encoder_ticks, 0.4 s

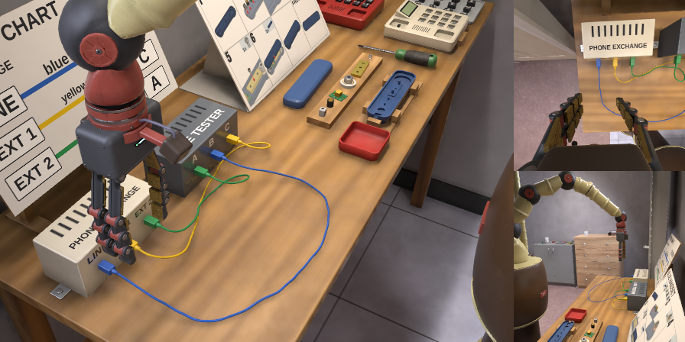R joints -33 34 24 70 0 51 36, 614 381 179, 0 0 -100, -6 -100 0, 70. Torso joints 305. Camera 254 766 716, 33 -68 -66, -90 -45 1
1673,2437,2321,2844,2051,2632,2460,70,305

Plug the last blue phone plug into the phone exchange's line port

done
